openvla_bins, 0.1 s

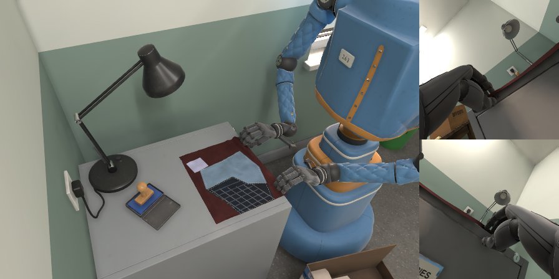R 148 19 1178, -83 56 2, -38 -52 -76, 18, tips 17 34 124, 26 69 124, 6 67 124, -14 64 122. L 244 162 1020, -83 56 2, 38 54 75, 9, tips 17 -34 124, 25 -59 125, 6 -59 125, -14 -59 121. Camera 824, 1 -72 -69

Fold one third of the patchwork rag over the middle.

128 128 127 128 128 128 22 128 129 127 128 128 127 128 128 128 128 128 128 128 127 128 128 128 128 0 128 127 128 128 129 127 128 130 128 129 129 128
